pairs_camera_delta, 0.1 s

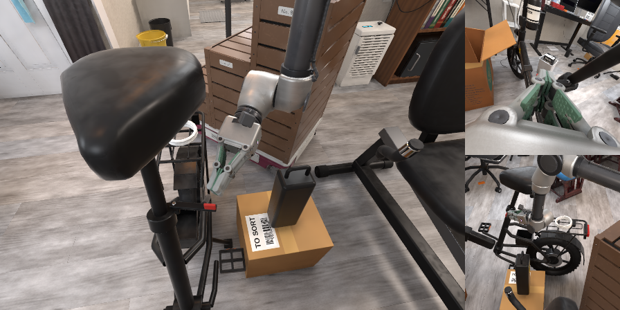R -30 61 421, -39 87 -30, -91 -31 29, 0. Camera 1010, -1 -67 -74

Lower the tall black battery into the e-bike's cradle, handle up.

position x=+22 y=-21 z=+13 rotation rx=+1.5 ry=+4.2 rz=+1.7 grip=+1
